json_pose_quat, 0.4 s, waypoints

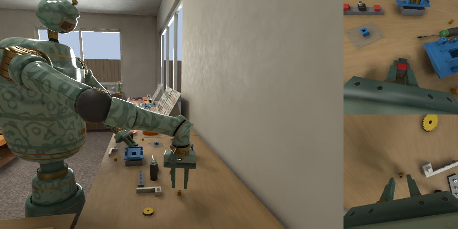R 559 -279 822, 0 0 -100, -98 20 0, 32. L 369 177 799, 66 -26 -70, -37 -93 0, 19. Base. Camera 455 -958 1216, 11 97 -20, 99 -11 1
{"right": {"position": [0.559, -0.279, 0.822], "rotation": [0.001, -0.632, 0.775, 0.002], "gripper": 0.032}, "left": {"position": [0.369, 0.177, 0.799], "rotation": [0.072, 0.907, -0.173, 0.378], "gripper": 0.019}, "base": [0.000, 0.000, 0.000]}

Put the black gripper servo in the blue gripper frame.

{"left": {"position": [0.370, 0.179, 0.817], "rotation": [0.044, 0.946, -0.149, 0.286], "gripper": 0.009}}
